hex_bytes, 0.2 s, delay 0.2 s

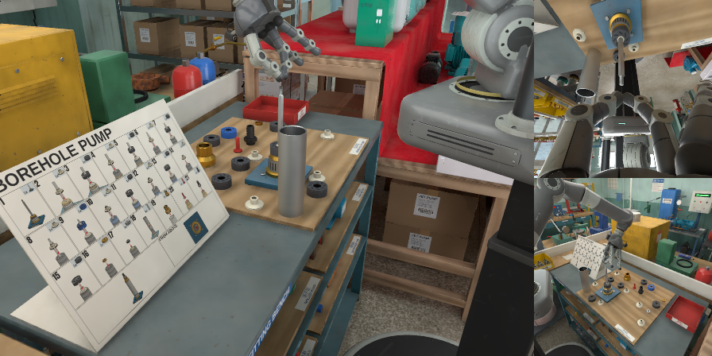R 31 250 1018, 45 84 -31, 64 -5 77, 0, tips 0 -11 176, 30 120 161, 0 7 178, -30 120 161. Base. Camera 546, 0 47 88, 100 0 0

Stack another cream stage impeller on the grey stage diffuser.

824846811800800800FFF8008008008007BE8238008008008007C5827800800800
